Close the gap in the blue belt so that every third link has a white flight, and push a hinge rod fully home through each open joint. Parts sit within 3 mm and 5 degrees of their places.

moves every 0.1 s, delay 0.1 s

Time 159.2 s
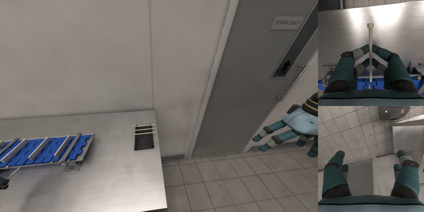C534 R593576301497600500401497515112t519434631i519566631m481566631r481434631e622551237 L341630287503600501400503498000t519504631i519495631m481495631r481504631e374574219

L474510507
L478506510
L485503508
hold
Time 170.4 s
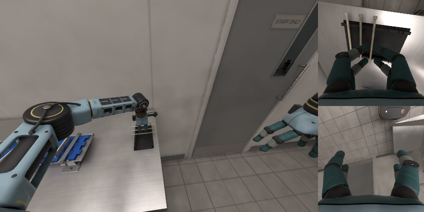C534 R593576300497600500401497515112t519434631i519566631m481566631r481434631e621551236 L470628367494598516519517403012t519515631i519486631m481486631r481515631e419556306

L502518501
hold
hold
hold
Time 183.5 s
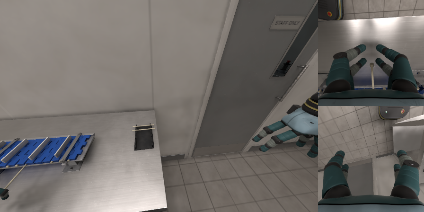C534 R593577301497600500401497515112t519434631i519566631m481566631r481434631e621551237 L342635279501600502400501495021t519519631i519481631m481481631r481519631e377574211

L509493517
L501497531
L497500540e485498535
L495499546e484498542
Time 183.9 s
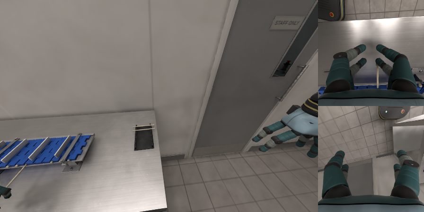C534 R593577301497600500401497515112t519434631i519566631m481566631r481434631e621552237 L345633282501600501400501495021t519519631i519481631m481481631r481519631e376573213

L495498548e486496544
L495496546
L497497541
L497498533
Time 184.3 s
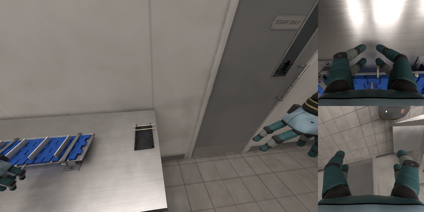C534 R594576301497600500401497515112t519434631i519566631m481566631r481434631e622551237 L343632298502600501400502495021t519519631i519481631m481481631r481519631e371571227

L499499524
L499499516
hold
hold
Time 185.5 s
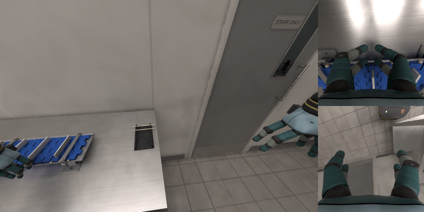C534 R593576301497600500401497515112t519434631i519566631m481566631r481434631e622551236 L344628305501600502400501498013t519516631i519486630m481485630r481515630e370569233

L541470520499536497500t500500501i500499500m500500501r500500501
L547474526498542497500t500499500i500501500m500502499r500498500
L548482527497548497500t500502501i500496502m500498501r500503501
L550490527496553498500t500501501r500502501
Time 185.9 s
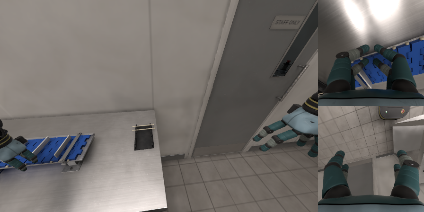C534 R594576301497600500401497515112t519434631i519566631m481566631r481434631e621551237 L356619311504600499406504535009t519514630i519489629m481487630r481512630e370568236

L551494529496557498500t500501501
L555497531495560498500
L558498533495561498500
L560499534495562498500
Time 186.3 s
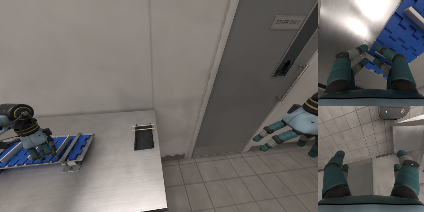C534 R593576301497600500401497515112t519434631i519566631m481566631r481434631e621551237 L373617320503600492447508584013t519515631i519486631m481486631r481514631e370563248

L561499533495562498500e515484552
L561499532495562498500e520483552
L561499532495562498500e524483552
L561498532496561499500e528485551
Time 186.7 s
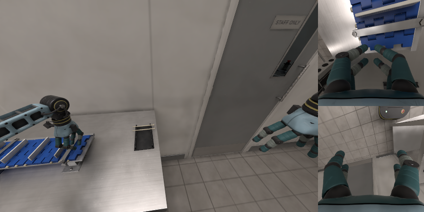C534 R593577301497600500401497515112t519434631i519566631m481566631r481434631e621551236 L390617330497599485507515599013t519515631i519486631m481486631r481514631e374559265

L561496533497561501500e532486549
L561497533499561503500
L561499533500562504500
L561500533501562504500
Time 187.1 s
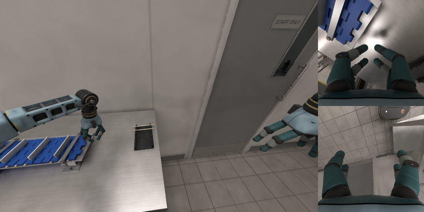C534 R593576301497600500401497515112t519434631i519566631m481566631r481434631e621551236 L413616342484598487576520562013t519515631i519486631m481486631r481514631e384553282

L561500533501562504500
L561500533501562504500
L560500533501562505500e540495527
L557501531501562505500e538496523
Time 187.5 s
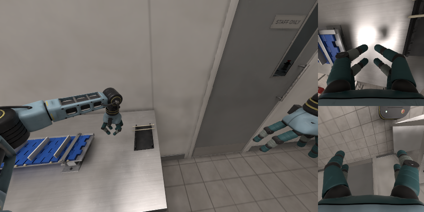C534 R593576301497600500401497515112t519434631i519566631m481566631r481434631e621551236 L432616354475597502597525496013t519515631i519486631m481486631r481514631e397552295

L554503530502561504500e533498518
L551506528502557503500
L548510527502552503500
L546517528503548502500
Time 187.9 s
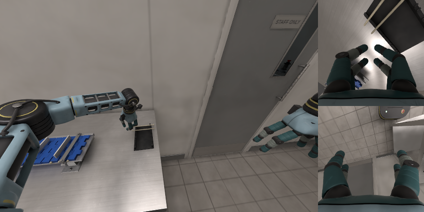C534 R593576301497600500401497515112t519434631i519566631m481566631r481434631e621551236 L451618366477595519569530434013t519515631i519486631m481486631r481514631e409551302

L544524528504544501500
L536528523504537500500
L526530516504529500500
L514530509503517499500
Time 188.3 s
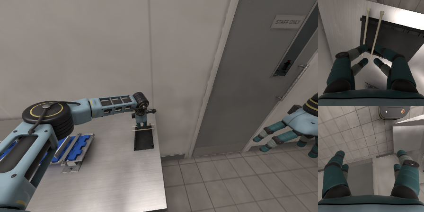C534 R593577301497600500401497515112t519434631i519566631m481566631r481434631e621551236 L467625375488594531526533409013t519515631i519486631m481486631r481514631e419556306

L505528505502508499500
L500519502
hold
hold
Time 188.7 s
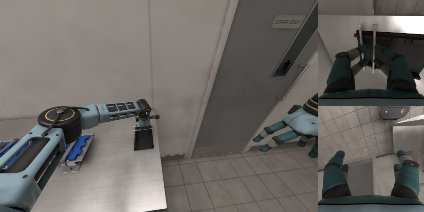C534 R593576300497600500401497515112t519434631i519566631m481566631r481434631e621551236 L471634378493594534512534407013t519515631i519486631m481486631r481514631e422561307

hold
hold
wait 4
L498500499
L497500500
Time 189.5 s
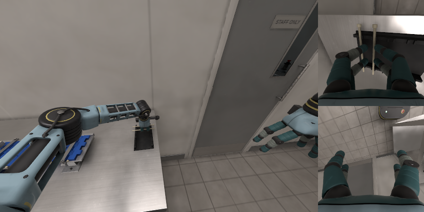C534 R593577300497600500401497515112t519434631i519566631m481566631r481434631e621551236 L471635378493594534512535407013t519515631i519486631m481486631r481514631e422561307

hold
hold
L499499499
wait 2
L500505498
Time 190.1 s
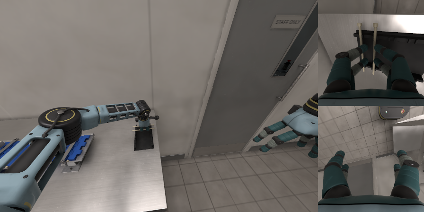C534 R593576300497600500401497515112t519434631i519566631m481566631r481434631e621551236 L471635378493594534512535407013t519515631i519486631m481486631r481514631e422561307

L500510498
L500514498
L500513498
L499509498
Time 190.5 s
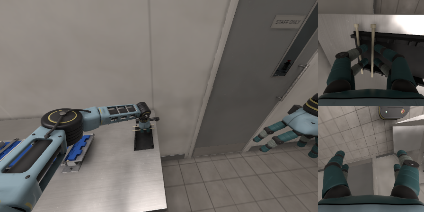C534 R593576300497600500401497515112t519434631i519566631m481566631r481434631e621551236 L471638378493594534512535407013t519515631i519486631m481486631r481514631e422562307

L499504498
hold
hold
Lt500495500i500505500m500504500r500495500
hold
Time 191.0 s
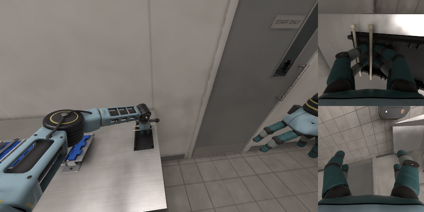C534 R593576300497600500401497515112t519434631i519566631m481566631r481434631e621551236 L471640378493594534512535407013t519515631i519486631m481486631r481514631e423564307

Lt500495500i500505500m500504500
Lt500495500i500505500m500504500r500495500
Lt500495500i500505500m500504500r500495500
Lt500495500i500505500m500504500
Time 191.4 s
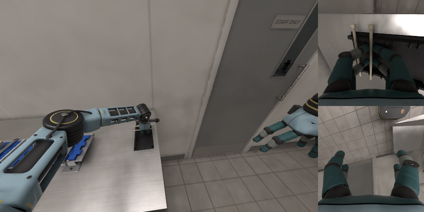C534 R593577300497600500401497515112t519434631i519566631m481566631r481434631e621551236 L471640378493594534512535407001t519509631i519491631m481490631r481509631e423564307

Lm500504500r500496500
Lt500496499i500505498m500504499r500496499
L499498499t500495498i500508497m500506498r500494498
L499487499t500496498i500507497m500504498r500495498
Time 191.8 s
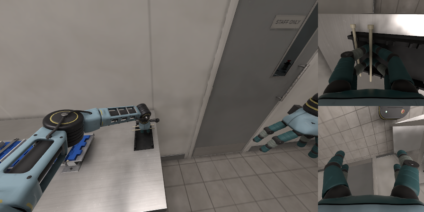C534 R593576300497600500401497515112t519434631i519566631m481566631r481434631e621551236 L471640378493594534512535407000t519505632i519493632m481493631r481506631e423564307

L497475498
L492466494500492499500
L485462488499483499500t500496498m500504498
L474459481498473499500i500507497r500495498
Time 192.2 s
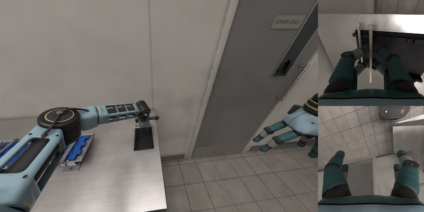C534 R593577300497600500401497515112t519434631i519566631m481566631r481434631e621551236 L470634377493594534514535407000t519505631i519494632m481494631r481504631e421560306

L466457474498465499500
L460462469497459499500m500505498
L457471466497454498500e475482488
L456481465498448497500
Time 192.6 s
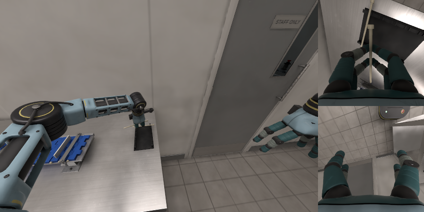C534 R593577300497600500401497515112t519434631i519566631m481566631r481434631e621551236 L460620370484594529547533418000t519505631i519494632m481494630r481504631e412553303

L454489464499442496500
L451494462499438495500
L448497460499437495500
L446499457498437495500
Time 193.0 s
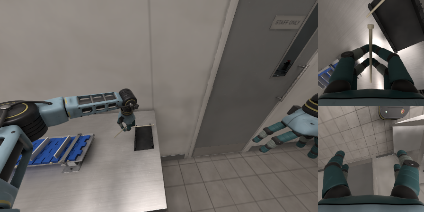C534 R593577301497600500401497515112t519434631i519566631m481566631r481434631e621552236 L445616358475596514588528461000t519505631i519494632m481495630r481504631e402551298

L446500455498436495500
L445500455498436495500
L444500456499436495500
L443500457500436496500
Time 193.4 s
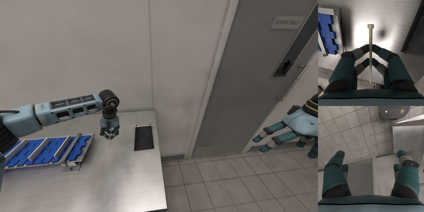C534 R593577301497600500401497515112t519434631i519566631m481566631r481434631e621552236 L430616345478597498595522522000t519505631i519494632m481495630r481504631e389553288

L444501457501436497500
L444500457502436499500
L446500457503437500500
L446499456503437501500
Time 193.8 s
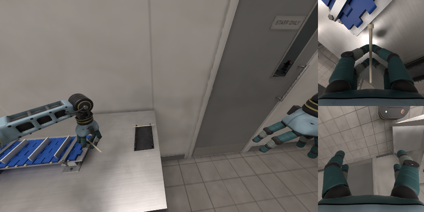C534 R593577301497600500401497515112t519434631i519566631m481566631r481434631e621552236 L412616330490599487557517581000t519505631i519494632m481495630r481504631e376558270

L445500454504437501500e484522435
L445500454504436501500e490525433
L445501455504436502500e496527435
L447501457504436502500e502524441
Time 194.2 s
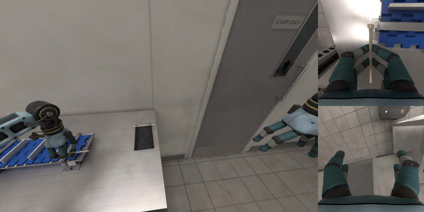C534 R593576301497600500401497515112t519434631i519566631m481566631r481434631e621551236 L392614314501599489479511597000t519505631i519494632m481495630r481504631e369563248

L450504459504438502500e507521446
L453509461503441502500e509512450
L456515462503445502500e510506454
L458526463502450503500e511504459
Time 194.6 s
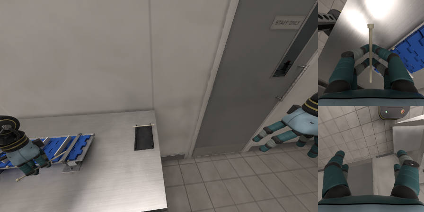C534 R593577301497600500401497515112t519434631i519566631m481566631r481434631e622552236 L376617302505600496420506559000t519505631i519494632m481495630r481504631e371572228

L460534465501456503500e512506465
L465536471500462503500e510506475
L469535479500467503500e507505485
L473527490500478503500
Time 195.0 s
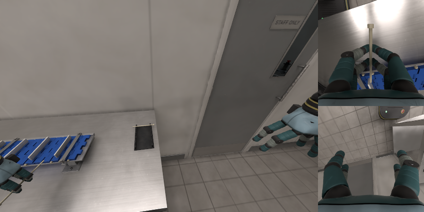C534 R593576301497600500401497515112t519434631i519566631m481566631r481434631e621551237 L362626291504600501400504509000t519505631i519494632m481495630r481504631e375573216

L474519500
L476512507
L478507510
L485503508
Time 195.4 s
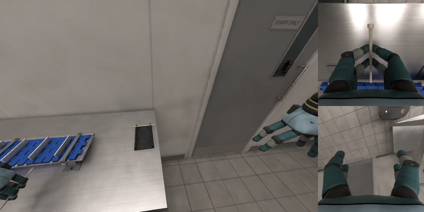C534 R593576301497600500401497515112t519434631i519566631m481566631r481434631e621551237 L352634290502600501401502490000t519505631i519494632m481495630r481504631e375573217

hold
hold
hold
hold
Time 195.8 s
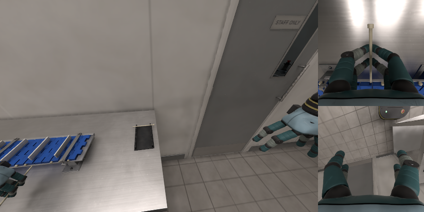C534 R593576301497600500401497515112t519434631i519566631m481566631r481434631e622551237 L349635292501600501401501490000t519505631i519494632m481495630r481504631e373572220

hold
hold
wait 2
L502500498
hold
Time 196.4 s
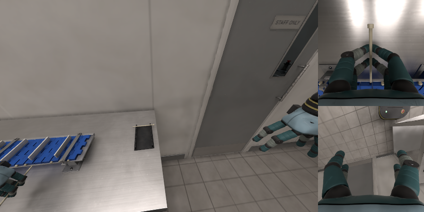C534 R593576301497600500401497515112t519434631i519566631m481566631r481434631e621551237 L349635292501600501401501490000t519505631i519494632m481495630r481504631e373572220

hold
hold
L500499499
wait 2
L500499501
L500500503
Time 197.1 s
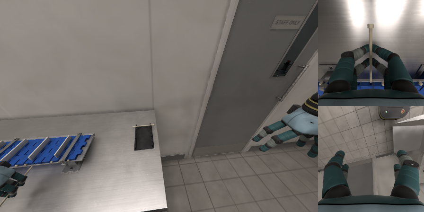C534 R593576301497600500401497515112t519434631i519566631m481566631r481434631e621551237 L349635292501600501401501490000t519505631i519494632m481495630r481504631e373572219

L500500505
L500500505
L500499504
L500499503
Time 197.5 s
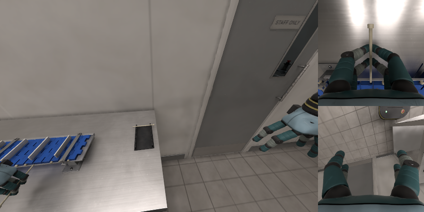C534 R593576301497600500401497515112t519434631i519566631m481566631r481434631e621551237 L349635293501600501401501490000t519505631i519494632m481495630r481504631e373572221

L500499504e499503505
L500500504
L500499505
L500499505
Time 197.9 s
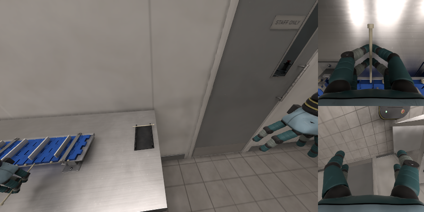C534 R593576301497600500401497515112t519434631i519566631m481566631r481434631e621551237 L349635295501600501401501490000t519505631i519494632m481495630r481504631e372572223

L500499504
hold
hold
hold
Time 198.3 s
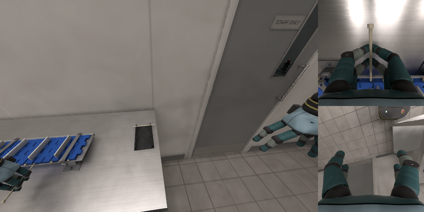C534 R593576301497600500401497515112t519434631i519566631m481566631r481434631e621551237 L349635297501600501401501490000t519505631i519494632m481495630r481504631e372572224

L500499503
L499499507
L499499510
L499499511
L499500511
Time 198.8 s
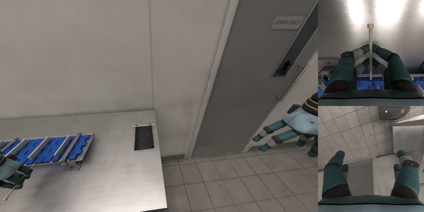C534 R593576301497600500401497515112t519434631i519566631m481566631r481434631e621551237 L348635299501600501400501490000t519505631i519494632m481495630r481504631e371572226

L499499510
L499499507
hold
hold
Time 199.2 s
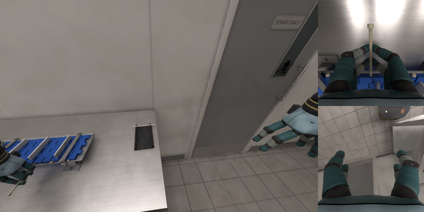C534 R593576301497600500401497515112t519434631i519566631m481566631r481434631e621551237 L348635302501600501401501490000t519505631i519494632m481495630r481504631e371571230

hold
hold
Lt500498499i500505498m500503499r500497498
Lt500504500i500498499m500496500r500504500
Lt500511500i500490499m500489500r500512500
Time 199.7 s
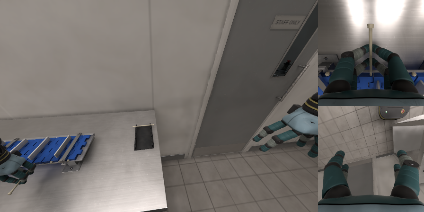C534 R593576301497600500401497515112t519434631i519566631m481566631r481434631e621551237 L348635303501600501401501490000t519505631i519494632m481494631r481505631e371571230

Lt500513500i500487500m500487501r500514500
hold
Li500494500
Lm500498500
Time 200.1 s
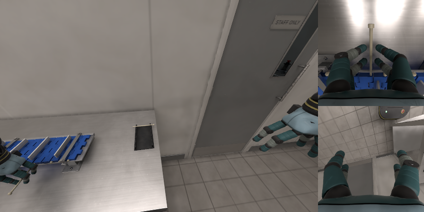C534 R593576301497600500401497515112t519434631i519566631m481566631r481434631e621551237 L348635303501600501401501490019t519518631i519482631m481482631r481518631e371571230

hold
L502500491
L503500478
L504499461e510509465
L505498448e515510453
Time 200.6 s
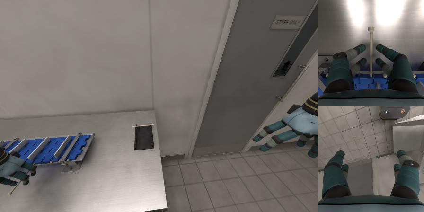C534 R593576301497600500401497515112t519434631i519566631m481566631r481434631e622551236 L348635300501600501400501490022t519519631i519481631m481481631r481519631e371571227

L507498444500500499500e519509451
L508498447e520505455
L512495461e517502466
L516492479e511500479
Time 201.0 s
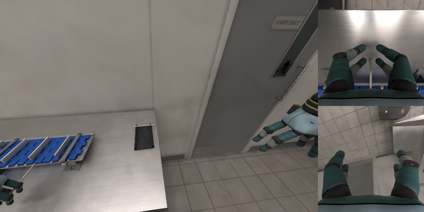C534 R593576301497600500401497515112t519434631i519566631m481566631r481434631e621551237 L350635284501600502401501490022t519519631i519481631m481481631r481519631e377574212

L516491500e502499496
L510494519e492498514
L503497533e485498528
L498499541e482497538
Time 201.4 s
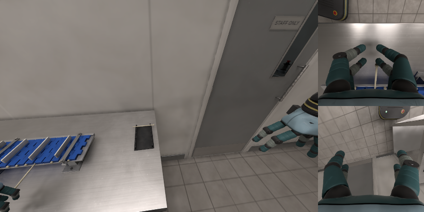C534 R593577301497600500401497515112t519434631i519566631m481566631r481434631e621552237 L354633281501600501400501490022t519519631i519481631m481481631r481519631e378574208

L495499546e482495543
L494499549e484493546
L495499546e487492545
L496498541e491492540
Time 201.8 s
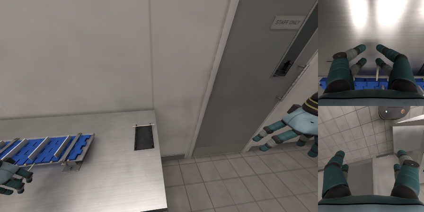C534 R594576301497600500401497515112t519434631i519566631m481566631r481434631e622551237 L353632295502600500401502490022t519519631i519481631m481481631r481519631e373572222

L497498532
L497498524
L498499515
L499500508
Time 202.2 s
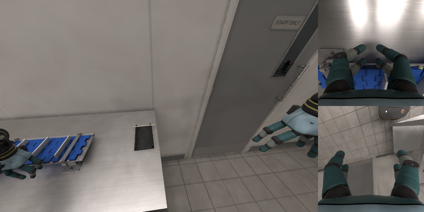C534 R593577301497600500401497515112t519434631i519566631m481566631r481434631e622552236 L352632308502600500401502490022t519519631i519481631m481481631r481519631e370570234

hold
hold
hold
hold
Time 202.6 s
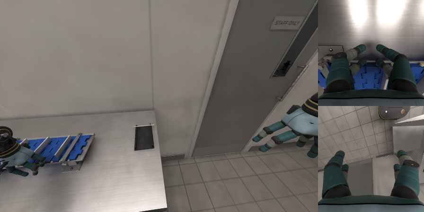C534 R593577301497600500401497515112t519434631i519566631m481566631r481434631e621552237 L352633310502600501401502490022t519519631i519481631m481481631r481519631e370569237

L502493492t500498499i500503499m500503499r500498499
L505486484500501500500t500495498i500506498m500507498r500494498
L510479485500508500500t500496499
L517474493500516499500i500504499r500496499
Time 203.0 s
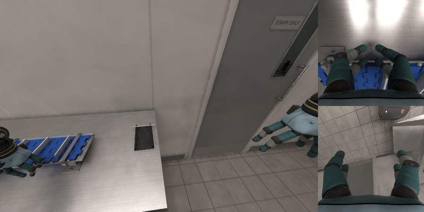C534 R594577301497600500401497515112t519434631i519566631m481566631r481434631e622551236 L353630307502600501400502490015t519516630i519484630m481485630r481516630e370570233

L526468507500526498500t500498500i500503500r500498500e499499506
L534464518499534497500t500501501i500498501m500499501r500502501
L539468526499539497500t500499500i500502500m500503500r500498500
L542475529498541497500t500501501i500499501m500499501r500501501
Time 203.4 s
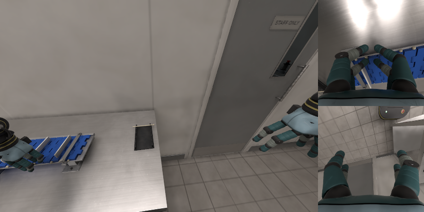C534 R594576301497600500401497515112t519434631i519566631m481566631r481434631e621551237 L361619310503600500402503521012t519515630i519486630m481487630r481514630e370569234

L543484530497546498500t500497499i500504499m500503499r500497499
L543490529496552498500t500499500i500500501m500499500r500501500
L545494531495557498500t500500501i500498501m500497501r500501501
L548496533495559498500
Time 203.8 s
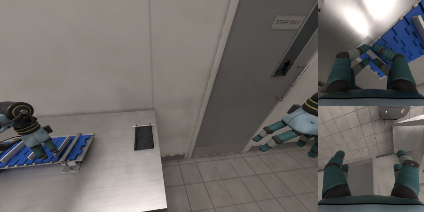C534 R593576301497600500401497515112t519434631i519566631m481566631r481434631e621551236 L376614320504600493428507569009t519513630i519488630m481489630r481513630e369564245

L551498534495559498500
L552499535496559498500e517483552
L553499535496560498500e521483552
L553499535496560498500e525483552
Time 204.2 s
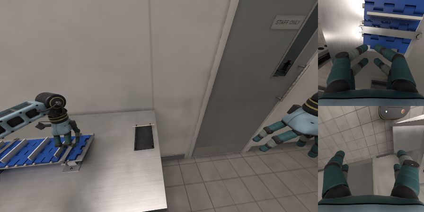C534 R593576301497600500401497515112t519434631i519566631m481566631r481434631e621552236 L392614331499599486489514598012t519514632i519486631m481486631r481515631e373559262

L553500535496560498500e530485552
L554500536496559499500
L554501536497559501500
L554501535499559502500
